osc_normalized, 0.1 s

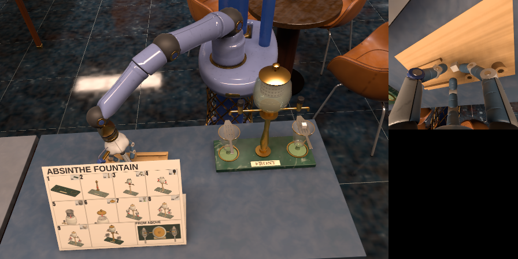R 544 -335 41, -5 20 -98, -74 -66 -10, 28, tips 0 -22 146, 19 11 146, -19 11 146. Base. Camera 1267 106 1065, -66 -15 -74, -17 98 -5

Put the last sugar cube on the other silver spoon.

[0.000, 0.001, -0.014, 0.000, 0.000, 0.000, 0.60, 0.000, 0.000, 0.000, 0.000, 0.000, 0.000, 0.000, 0.000, 0.000, 0.000, 0.000, 0.000]
